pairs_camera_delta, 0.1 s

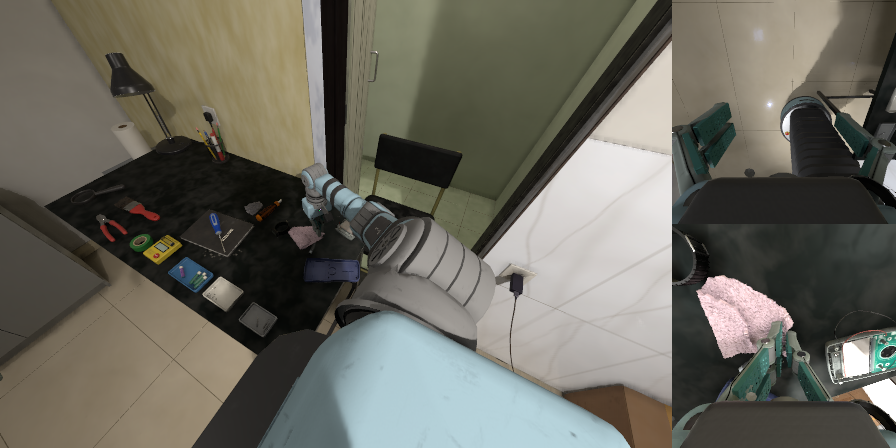R -61 17 836, -1 66 75, 86 -38 34, 3. L -567 287 333, 0 66 75, 50 -65 57, 120. Camera 668, 0 -66 -75

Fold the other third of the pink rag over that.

R: position x=+0 y=+0 z=-1 rotation rx=-0.3 ry=+0.1 rz=+0.0 grip=+2 | L: position x=+0 y=+0 z=+0 rotation rx=+0.1 ry=+0.0 rz=+0.0
